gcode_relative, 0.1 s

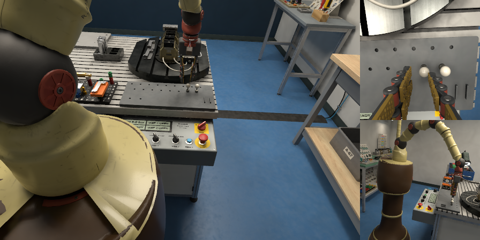R 577 -385 998, 1 1 -100, -23 -97 -1, 29. Base. Camera -250 -154 1505, 72 -18 -67, -21 -98 4

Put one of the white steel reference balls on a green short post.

G91 G1 X-0.1 Y-2.6 Z-1.3
